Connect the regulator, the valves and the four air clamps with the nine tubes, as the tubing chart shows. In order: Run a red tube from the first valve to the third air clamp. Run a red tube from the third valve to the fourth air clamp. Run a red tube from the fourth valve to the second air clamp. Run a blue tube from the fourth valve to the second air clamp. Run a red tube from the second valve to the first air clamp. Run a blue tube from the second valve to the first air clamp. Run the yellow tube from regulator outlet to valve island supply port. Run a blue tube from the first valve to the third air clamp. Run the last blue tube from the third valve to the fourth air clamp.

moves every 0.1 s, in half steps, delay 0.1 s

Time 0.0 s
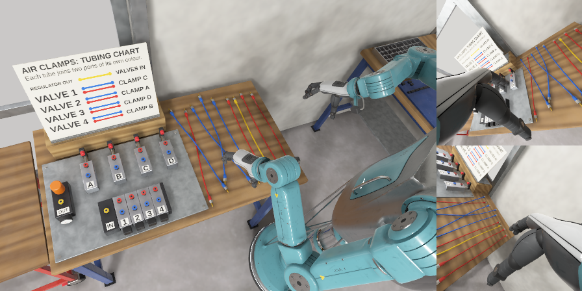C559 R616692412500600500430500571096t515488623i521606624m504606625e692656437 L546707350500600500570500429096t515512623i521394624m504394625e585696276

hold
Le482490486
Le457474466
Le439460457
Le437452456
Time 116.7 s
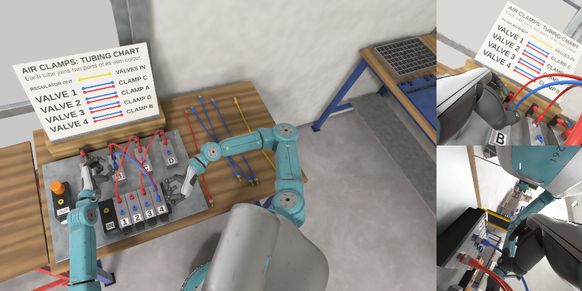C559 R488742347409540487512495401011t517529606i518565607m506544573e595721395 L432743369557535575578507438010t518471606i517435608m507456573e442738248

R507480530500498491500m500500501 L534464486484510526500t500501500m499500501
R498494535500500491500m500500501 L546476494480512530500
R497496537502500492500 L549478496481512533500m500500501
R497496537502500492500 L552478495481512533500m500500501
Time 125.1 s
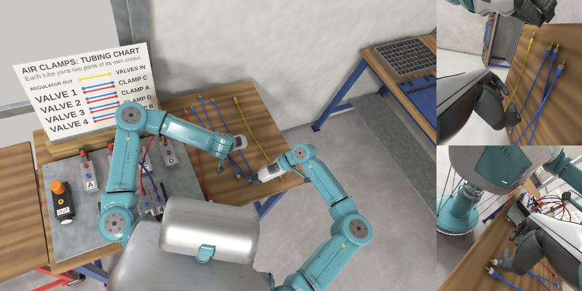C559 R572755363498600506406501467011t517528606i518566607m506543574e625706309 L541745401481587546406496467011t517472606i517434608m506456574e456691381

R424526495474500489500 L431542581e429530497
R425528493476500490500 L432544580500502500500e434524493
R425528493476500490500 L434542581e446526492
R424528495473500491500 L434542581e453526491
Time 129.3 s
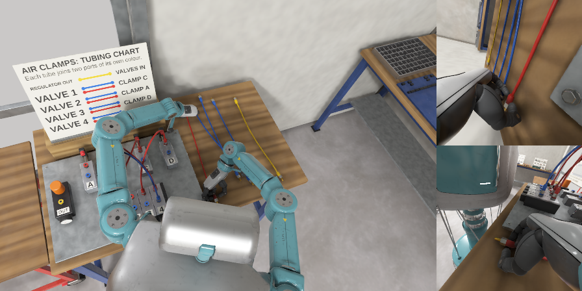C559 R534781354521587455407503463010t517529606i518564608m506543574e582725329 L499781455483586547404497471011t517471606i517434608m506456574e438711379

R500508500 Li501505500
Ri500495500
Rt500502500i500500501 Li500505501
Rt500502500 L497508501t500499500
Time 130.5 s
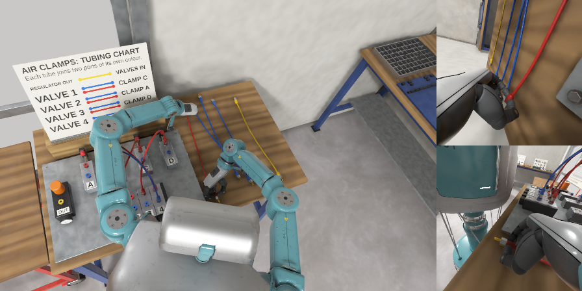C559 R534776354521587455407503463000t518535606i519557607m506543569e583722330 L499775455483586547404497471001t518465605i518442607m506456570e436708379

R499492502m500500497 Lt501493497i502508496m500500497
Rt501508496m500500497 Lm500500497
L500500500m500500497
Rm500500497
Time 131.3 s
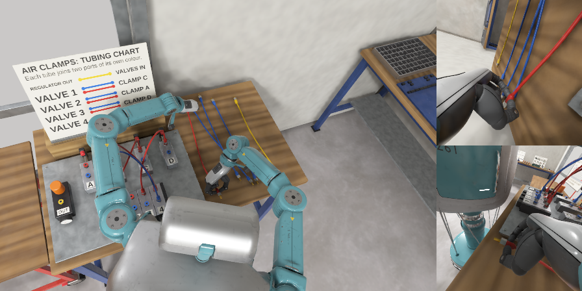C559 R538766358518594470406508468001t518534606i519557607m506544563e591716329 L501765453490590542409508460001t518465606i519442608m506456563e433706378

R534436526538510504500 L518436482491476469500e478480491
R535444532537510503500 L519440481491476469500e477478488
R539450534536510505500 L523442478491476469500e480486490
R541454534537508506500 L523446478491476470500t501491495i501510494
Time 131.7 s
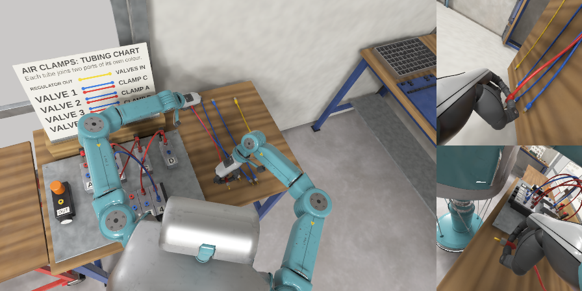C559 R545754366514599495403513478002t518534606i519557607m506544563e605708324 L506752448504593536421525444001t518465606i519442608m506455563e428702375

R543454535538508504500e551486470 L524448479492476471500t501489494i501512493
R543456535538510504500 L524448479493476470500t501487493i502514492
R541456534537510503500t501509495i502491495m500501500 L524446476491476469500t502485491i504515490
R541456534537508503500t500508496i501492496 L524448476491476469500t502483490i504517489
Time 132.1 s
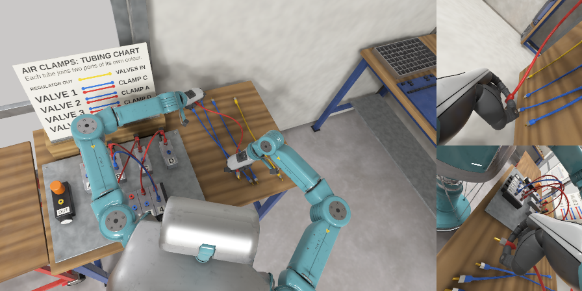C559 R553746373512597519402515487002t518534606i519557607m506545563e615704317 L511742444516593533436535431001t518465606i518442608m506455563e425702374

R541456534538508504500 L523448478491476470500t502482489i504518488
R543458535538510504500 L524448479491476470500t502481489i504519488
R542456537538510504500 L525448477491476469500
R540458536538508504500 L524448476491476469500
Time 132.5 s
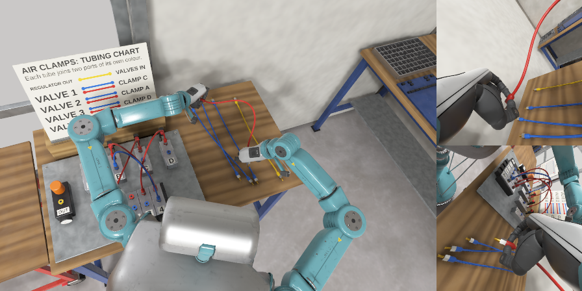C559 R562736382512589544401514498002t518534606i518557607m506545563e623702310 L517731439531590531459542419001t518465606i519443608m506455563e425702374

R540458536538508504500 L524448476492476471500e505492503
R540458536538510504500 L525448477492476471500e509490505
R542460537538510504500 L525450477491476469500e517488506
R540460536538510504500 L524448476491476469500e517490506
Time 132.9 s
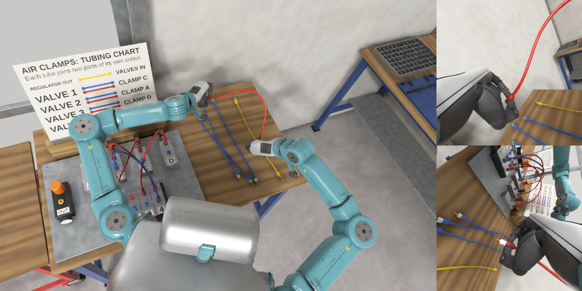C559 R570727391513573567401510508002t518534606i518557607m506545563e629703304 L522720434545583533483544412001t518465606i519443608m506455563e427700374

R540460536538510504500 L524448474492476471500
R542460537537510503500 L524452474492476471500
R541460539537508503500t501509495i502491495 L526450475491476469500
R539460538539508502500t501508496i502492496 L524450476491474469500
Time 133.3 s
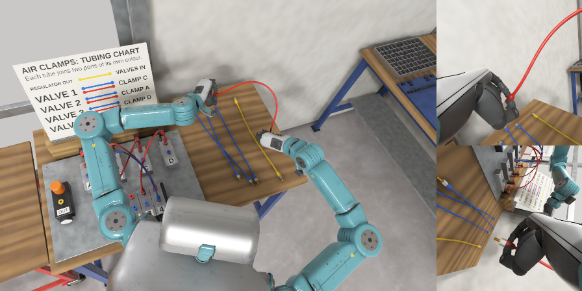C559 R579717399517553583402504517002t518534606i519557607m506545563e632706299 L528709429556574537509539408001t518465606i519443608m506455563e432698376

R532468530532508503500 L520458479494480477500
R518482514517504502500t501510495i502490494 L512478490497490489500
R504496505t500508496i501492495 Lt502482490i504518488
Lt501486493i503514491m500499499
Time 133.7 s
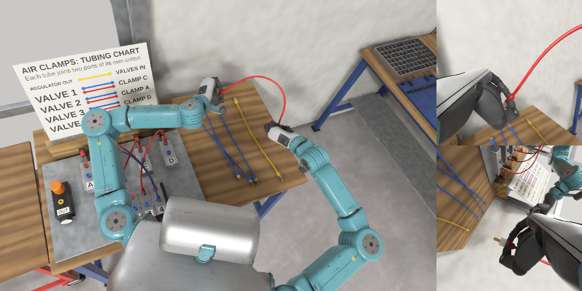C559 R583712403519541589402500521002t518534606i520557607m506545563e633708298 L531703426560569540522534409001t518465606i519443608m506455563e436697378

Ri500492496 Lt501490495i502511493m500499498
Lt501492496i502509494m500499499
hold
Lm500500501 B499500501
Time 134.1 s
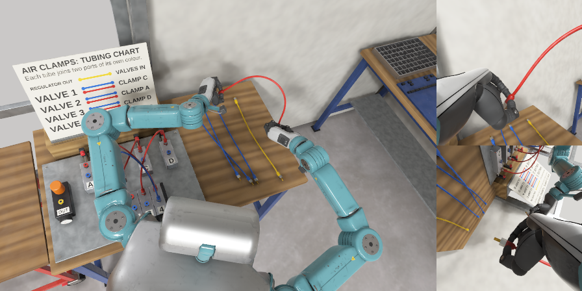C559 R583712404519541589402500521002t518534606i519557607m506545563e633708298 L531703426560569540521534409002t518465606i518443608m506454562e436697378

B492500508
B481500519
B469501531
L496496494501500498500 B459501541
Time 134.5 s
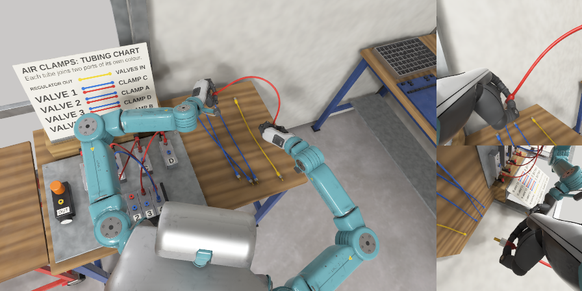C559 R573713401514541590401500515002t518534606i519557607m506545563e628708298 L519703421558569543526534410002t518465606i518443608m506454562e427697367

B450500550
B444500556
B439500561
B436499564
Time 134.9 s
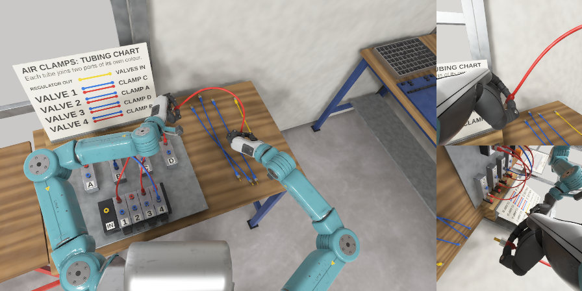C559 R539713388499541591400500498002t518534606i519557607m506545563e611708295 L482703398550569553541534416002t518465606i518443608m506454562e401697330

B436499565
B438499563
B442499559
B448500553
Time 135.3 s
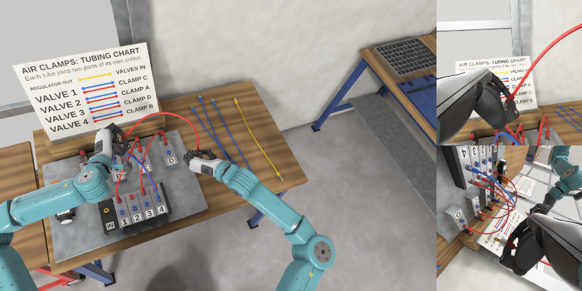C559 R503712366481541589402500479002t518534606i519557607m506545563e592708289 L446703365539568561557534425002t518465606i519443608m506454562e379697282

B456500545
B465500535
B476501524
B488501513
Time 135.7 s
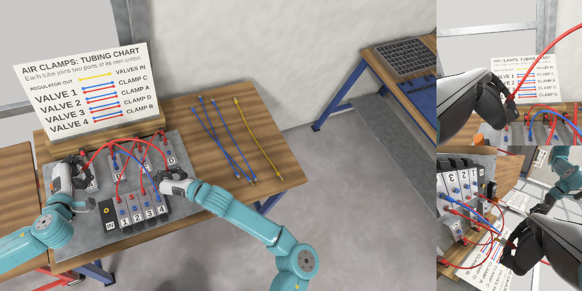C559 R485712349471541587405500468002t518534606i519557607m506545563e582708284 L428703341532568566565535433002t518466606i518443608m506454562e371697253

hold
hold
hold
hold
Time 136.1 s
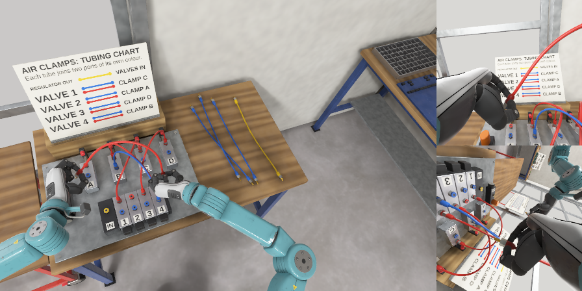C559 R484713350470541586405500468002t518534606i519557607m506545563e581708284 L427703342532569566565534433002t518466606i518443608m506454562e371697252

hold
hold
hold
R476518494 L483528525504490488500
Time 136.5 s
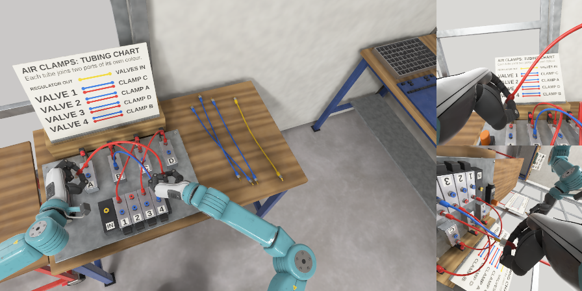C559 R484713349470541586405500467002t518534606i519557607m506545563e581708284 L427703342532569566565534433002t518466606i518443608m506454562e371697252

R454536490 L464556549507480477500
R440546489 L455572560508478471500t500490496i502511493
R442546490 L456568559510478471500t500491497i502510494
R444544487 L459566558510476471500t500489496i502511493e514542516
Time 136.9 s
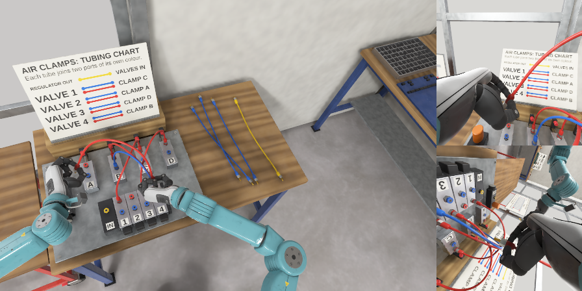C559 R472722347470541586405500467002t518534606i519557607m506545563e574713287 L418717355533557575582522447002t518466606i518443608m506454562e372707254

R444544487 L458566559510476471500t501487494i503513491e519540519
R443546489 L458568559508476471500t501485493i503515490e525542522
R443546489 L459568558508476471500t502483491i504517488e529544522
R447550493 L464570556508478475500t502482490i504518487e533544524
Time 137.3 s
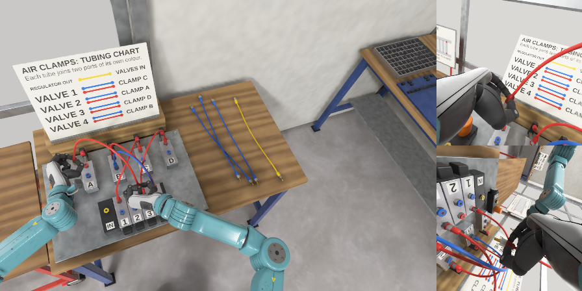C559 R460732345470541586405500467002t518534606i519557607m506545563e564720289 L409731368530546584593506463001t518465606i519443608m506454562e377716258

R455556499 L471574552508482480500t502481489i504519486e536542523
R470570509 L487580543505490487500
R484580519e480542492 L501582532503496495500e538554513
R491582522e482538491 L508580524e540560509
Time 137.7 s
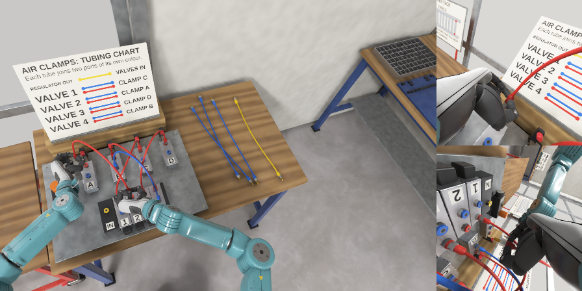C559 R454745347470541586405500468002t518534606i519557607m506545563e557728289 L407746376529541587595500469001t517465606i518443608m506454562e385725262

R493572521e484530492 L508572520e539554507
R496544512e489518495 L505544512t502483490i504518487e525534504
Re496506498 Lt502485492i504516489
Lt501489495i503513492m500500499
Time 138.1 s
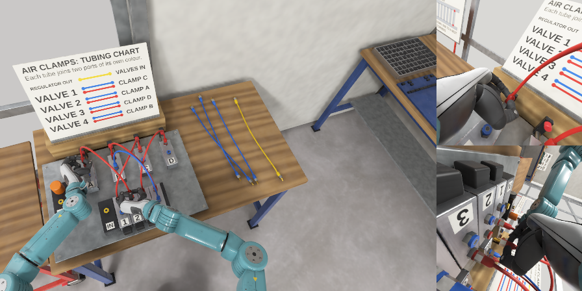C559 R453755349470541586405500467002t518534606i519557607m506545563e555732287 L408756379528541587595500469002t517465606i518443608m506454562e390733263

R500498500500502500500 Lt501492497i502510494
hold
hold
L500500500
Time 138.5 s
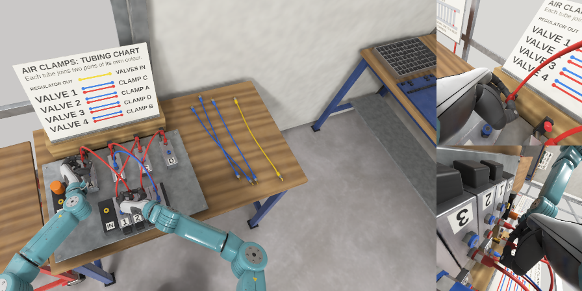C559 R453755350471541587405500468002t518534606i519557607m506545563e555733287 L408756379528541587595500469002t517465606i518443608m506454561e390733263

hold
hold
L499500502
Rt500507497i502491495
Lm500500501
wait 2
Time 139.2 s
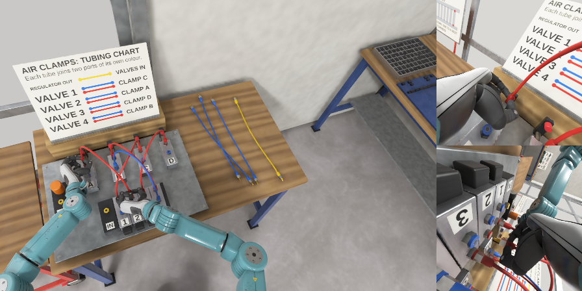C559 R453755349471541587405500468002t518534606i519557607m506545563e555733287 L408756379528541587595500469002t517465606i518443608m506454562e390733263

R500502500500500504500 L498502499505500498500
R500506500498500508500 L498504499512500495500e502524492
R500508500498500508500 L498508499514500494500
R500506500498500508500 L499508497513500496500
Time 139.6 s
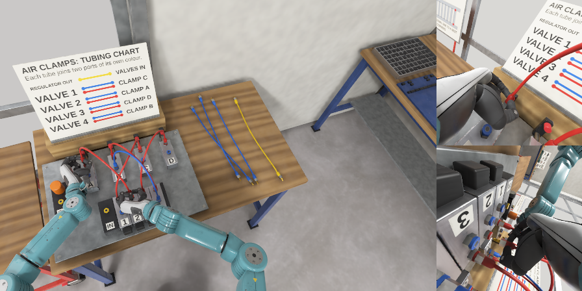C559 R453756349470541586405497468002t517534606i519557607m506545563e555735287 L407756379529535589595500469002t517465606i518443608m506454562e390737262

R500508500 L499510497510500498500e506524492
R500512500 L500512500e510522494
R498512499 L502514501e511518497
R500512500 L500512500e508514497
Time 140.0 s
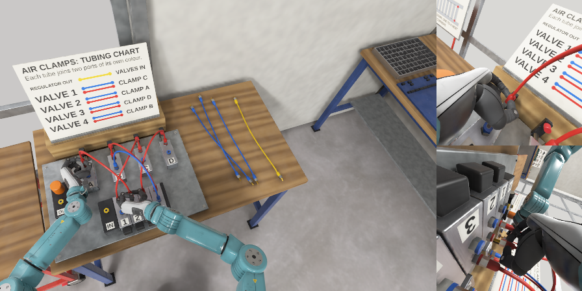C559 R453758349469540586405494468002t517534606i519557607m506545563e555737286 L407758379530530591595500469002t517465606i518443608m506454562e392741261

R500508500
R500508500500500500500 Lt501490495i502512492
R502506501t501510495i501490493 Lt501488494i503514491
Rt502512494i502488492 Lt501485493i501515490
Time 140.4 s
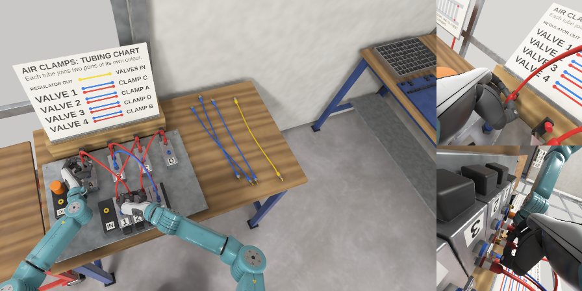C559 R453758349468540586405493468002t517534606i519557607m506545563e555737285 L408759379530530591595500469001t518466606i523444607m506454562e392742260

Rt502514493i503487491 Lt502483491i498514489
Rt503517491i504484489 L497506501t503480489i502518486
R503508504t503519490i504483488 L498510499
R503512504 L500514500e508514497
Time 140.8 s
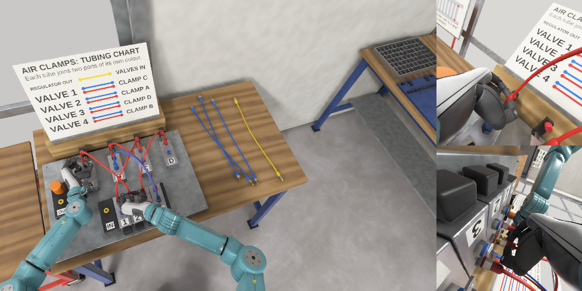C559 R453759349468540586405493468001t517535606i519557607m506545563e555737285 L407759379529530591595501469002t517466606i518443608m506454562e392742261

R503516504 L500518500e511518497
R503520504 L502518501e511518497
R503518504 L501520498e509516496
R504522505 L501524498e509516496
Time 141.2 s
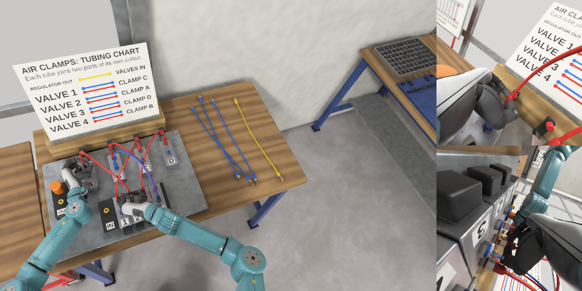C559 R453760349468539586406493468001t517535606i519557607m506545563e555738285 L407760379529529591595501469001t518465606i519443608m506454562e394745260

R504526505 L500526500e511516497
R504528505 L502528501e511516497
hold
L500524500
